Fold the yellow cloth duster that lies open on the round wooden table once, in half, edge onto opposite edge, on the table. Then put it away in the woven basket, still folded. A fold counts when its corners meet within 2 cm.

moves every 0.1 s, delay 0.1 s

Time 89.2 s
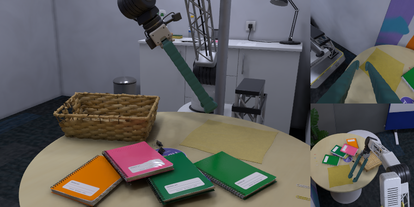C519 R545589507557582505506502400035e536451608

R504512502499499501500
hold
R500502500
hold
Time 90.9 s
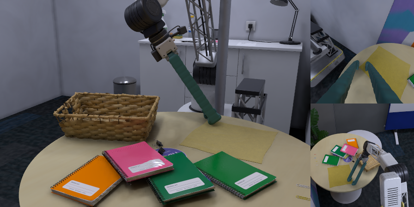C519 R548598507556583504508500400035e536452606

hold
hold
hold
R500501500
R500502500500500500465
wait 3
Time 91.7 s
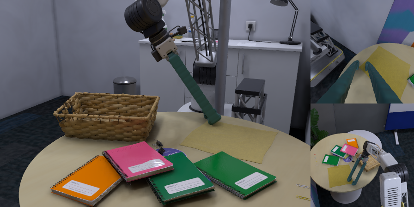C519 R548598507556583504508500400035e536452606

hold
hold
hold
hold
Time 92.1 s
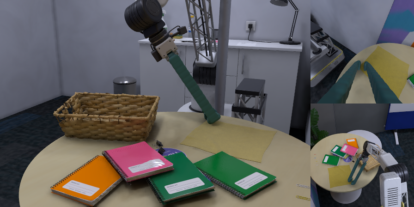C519 R547598507556583504508500400013e536452606

hold
hold
R500501501500500500500
hold
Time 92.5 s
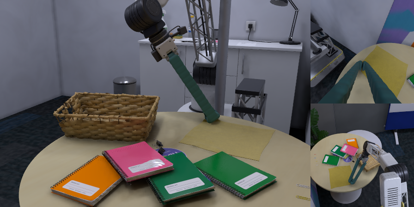C519 R548598507556583504508500400000e536452606

hold
hold
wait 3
R499493498502500499500
R497482495504500498500
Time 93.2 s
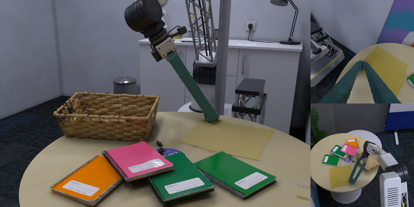C519 R547598507556583504508500400000e536452607

R493469488507500496500
R489461481510500494500
R484464474511500493500
R481470469511500493500
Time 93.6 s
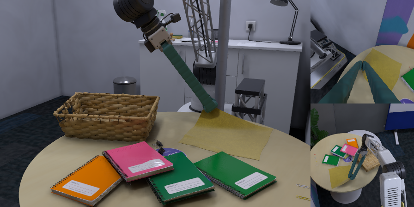C519 R543584501560579513507510401000e533457599

R478477464508500493500
R476485460505500494500
R475495458501500496500
R475504457497500498500
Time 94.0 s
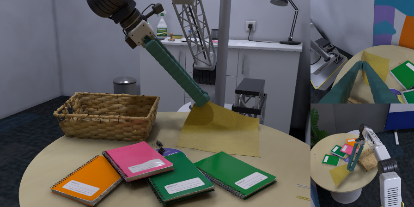C519 R533576485564574520509519402000e522477580

R475512458495501500500
R477518461494501501500
R483518470494501500500
R489513480496501500500
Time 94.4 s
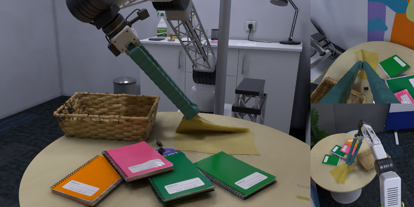C519 R522581468563576516509514401000e514495567

R494506490497501500500
R498502497
R499499500
hold
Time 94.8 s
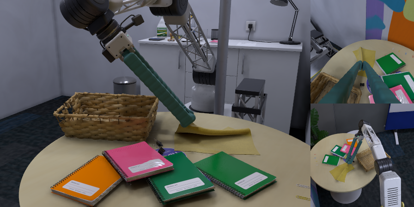C519 R520584464563576513508511401000e512499565

hold
hold
hold
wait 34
R499501497501501503500
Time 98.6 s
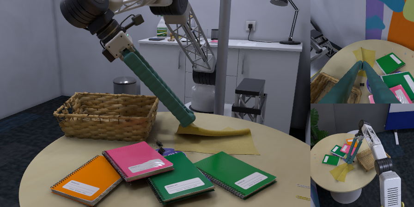C519 R520584464563577513508510401000e512499565

R497502494502502507500
R496503490504503511500
R494503488504504514500
R494506487505505515500
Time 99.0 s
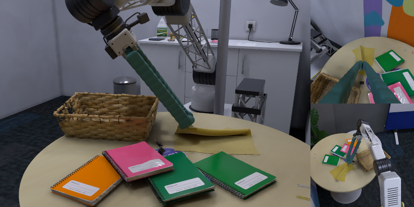C519 R519585462556581514504514401000e514500563

R494506488505505515500
R495510489505504515500
R496513491504504515500
R496516492504504514500
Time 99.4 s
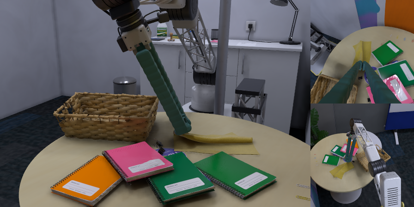C519 R516588456539590518493522403000e522504557

R497516494504504513500
R498516496503503510500
R499510499501502507532
R499505501
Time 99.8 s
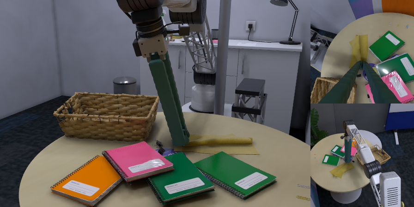C519 R515595453524595522484526405000e530506552

hold
hold
hold
hold
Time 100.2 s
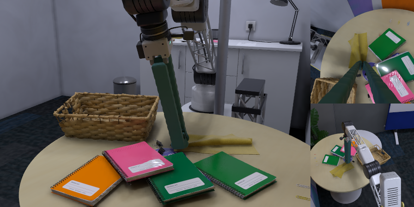C519 R514597454522595522482526405004e531505553

hold
hold
hold
hold
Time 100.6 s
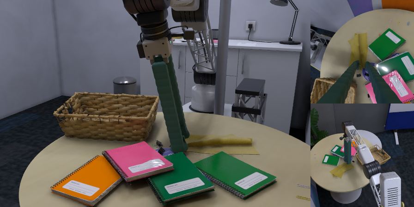C519 R514597453522595522482526405032e531505553

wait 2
R502491501499500499500
R506483503498500497503
R514478507495501495503
R523479512493501494503
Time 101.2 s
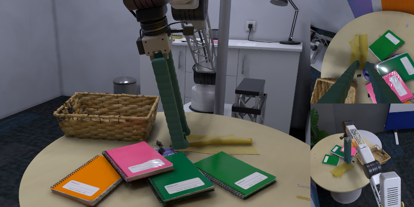C519 R515593454523595520483525405032e531502555

R529479515492502493503
R534486518491502492500
R536494518491502491500
R538500518490502490500
